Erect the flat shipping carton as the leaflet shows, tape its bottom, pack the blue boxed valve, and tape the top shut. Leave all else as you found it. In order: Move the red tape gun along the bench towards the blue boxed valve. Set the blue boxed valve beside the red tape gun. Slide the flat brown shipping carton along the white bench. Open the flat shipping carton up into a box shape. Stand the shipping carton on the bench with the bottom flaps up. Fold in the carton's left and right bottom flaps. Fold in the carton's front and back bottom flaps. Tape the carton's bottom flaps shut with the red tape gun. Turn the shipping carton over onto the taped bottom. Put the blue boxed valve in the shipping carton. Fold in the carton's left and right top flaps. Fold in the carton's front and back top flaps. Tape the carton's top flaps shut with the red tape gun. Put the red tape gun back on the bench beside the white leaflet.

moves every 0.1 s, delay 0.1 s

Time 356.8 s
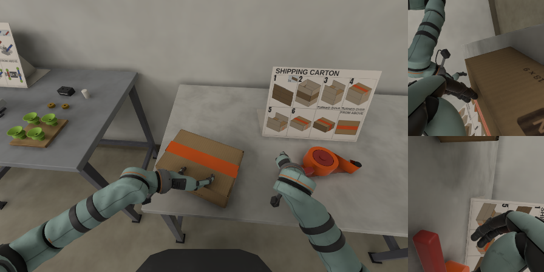C551 R573631322568571519474499597049t513509604i518570605m503570605e586623233 L493627315536556574408507539080t511507602i517417606m503410605e397611253 E500545

R500499500
Li507508501
hold
R500499500
hold
R500499500
hold
hold
Li507509502
hold
Li507510502
hold
hold
Li507509501
hold
hold
hold
Li507510502
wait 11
Li507509501
hold
hold
Li507510502
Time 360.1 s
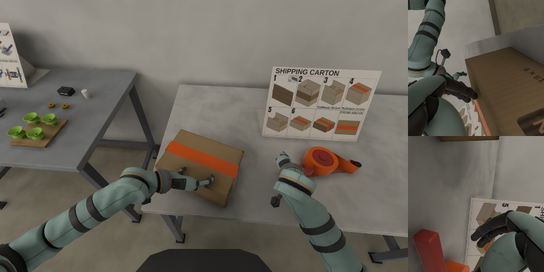C551 R573631322568571519474499597049t513509604i518570605m503570605e586623233 L493627315536556574408507539081t511507602i518417606m503410605e397611253 E500545

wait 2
R506507502
R515520506
R518526507
R516525505
R512522504500500500500 Li507509501
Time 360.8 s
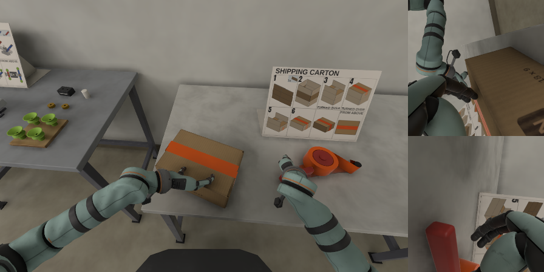C551 R579640324568571519474499597049t513509604i518570605m503570605e590621232 L493627315536556574408507539081t511507602i517417606m503410605e397611253 E500545

R509519503e510495499
R506513502
R502505501
Li507510502
Rt500501500i500499500
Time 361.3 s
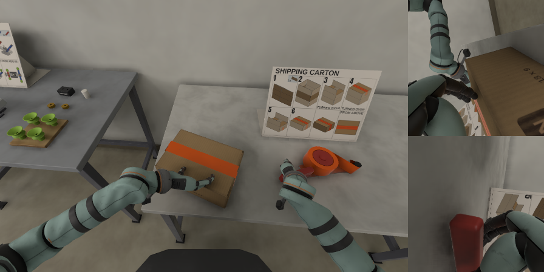C551 R583648325568571518474499597049t513509604i518570605m503570605e594619231 L493627315536556574408507539081t511507602i518417606m503410605e397611253 E500545

Rt500505500i500495500m500495500
hold
Rt500505500i500495500m500495500
Rt500504500i500495500m500495500
Rt500504500i500495500m500495500
Rt500504500i500495500m500495500
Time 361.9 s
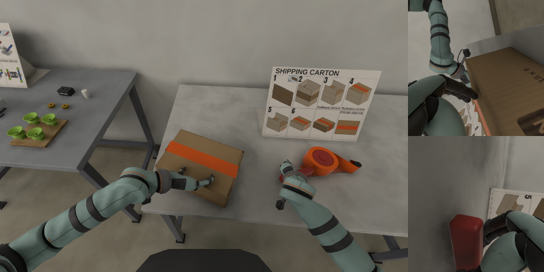C551 R583648325568571519474499597036t513514604i518563605m504563605e594619231 L493627315536556574408507539081t511507602i517417606m503410605e397611253 E500545

Rt500504500i500495500m500495500
Rt500504500i500495500m500495500
Rt500504500i500495500m500495500
Rt500504500i500495500m500495500
Rt500504500i500495500m500495500
